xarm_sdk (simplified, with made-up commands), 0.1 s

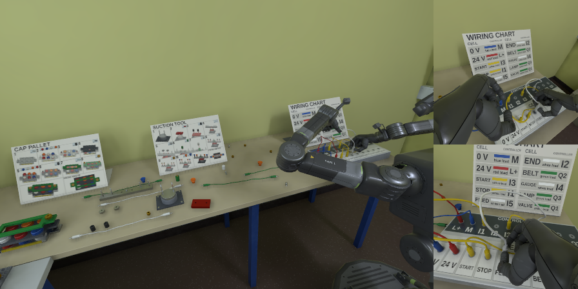R 511 -56 856, 7 54 -84, 100 -9 2, 2, tips 18 34 106, 18 56 108, 7 45 63, -10 43 56, -22 42 51. L 492 97 1012, -6 -64 -76, -100 10 0, 12, tips 17 -28 107, 17 -66 108, 6 -44 74, -10 -41 66, -21 -39 59. Base. Camera -385 889 1496, 88 -15 -46, -20 -98 -6
right.set_servo_cartesian([510.9, -55.5, 855.8, 178.3, -32.6, 85.8])
right.set_gripper_position(14)
right.move_thumb(17.7, 34.1, 106.1)
right.move_index(18.5, 56.1, 108.2)
right.move_middle(6.8, 45.1, 62.6)
right.move_ring(-9.7, 43.2, 55.6)
right.move_little(-21.9, 42.1, 50.8)
left.set_servo_cartesian([492.4, 97.4, 1012.4, -179.8, -40.4, -95.6])
left.set_gripper_position(104)
left.move_thumb(17.3, -28.1, 106.7)
left.move_index(17.3, -66.1, 108.0)
left.move_middle(6.4, -43.6, 74.0)
left.move_ring(-9.6, -40.7, 65.7)
left.move_little(-21.2, -38.9, 59.2)
base.move(0.0, 0.0, 0.0)

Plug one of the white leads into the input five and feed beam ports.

right.set_servo_cartesian([509.3, -56.9, 852.9, 177.9, -32.0, 86.0])
right.set_gripper_position(0)
right.move_thumb(17.7, 39.5, 103.6)
right.move_index(19.5, 48.6, 104.2)
right.move_middle(6.8, 45.2, 62.6)
right.move_ring(-9.8, 43.4, 55.5)
right.move_little(-21.3, 41.4, 50.9)
left.set_gripper_position(103)
left.move_thumb(17.0, -28.2, 106.8)
left.move_index(16.8, -66.5, 108.0)
left.move_middle(6.4, -43.7, 74.0)
left.move_little(-20.9, -39.0, 59.3)
base.move(0.0, 0.2, 0.0)
